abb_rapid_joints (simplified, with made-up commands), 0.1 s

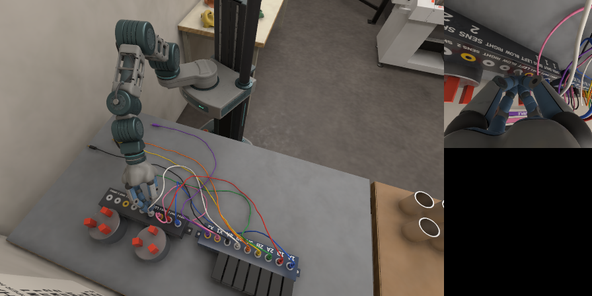R joints 30 -65 38 88 -12 16 -57, 645 321 90, 36 51 -78, -26 86 44, 0, tips 0 -8 160, 10 0 161, 0 9 160, -10 0 160. Torso joints 589. Base. Camera 672 662 806, -42 -36 -83, -67 74 2
MoveAbsJ [29.5,-65.2,38.1,88.3,-12.4,16.2,-56.6], v10, fine, tool0;
g_MoveTo 0.0;
Set_thumb [0.0,-8.1,160.4];
Set_index [9.8,0.0,161.0];
Set_middle [0.0,8.6,159.8];
Set_ring [-9.9,0.0,160.4];
Set_torso [588.7];
Set_base [0.0,0.0,0.0];

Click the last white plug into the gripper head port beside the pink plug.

MoveAbsJ [29.4,-65.1,39.3,88.6,-12.3,15.4,-56.8], v80, fine, tool0;
Set_thumb [0.0,19.0,142.9];
Set_index [-27.3,0.0,134.2];
Set_middle [0.0,-26.1,134.3];
Set_ring [26.3,0.0,134.6];
Set_base [-0.1,0.0,0.0];
